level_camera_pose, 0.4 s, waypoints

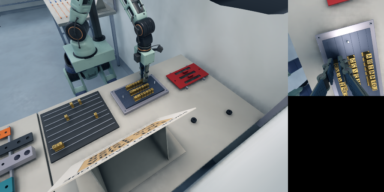R 4 566 621, 0 100 -1, 54 0 -84, 13. Base. Camera 618, 1 76 65, 100 -1 0
R501642405500600499554500416013 B500500500

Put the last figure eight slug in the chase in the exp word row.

R501643405499600500555500416028 B500501500
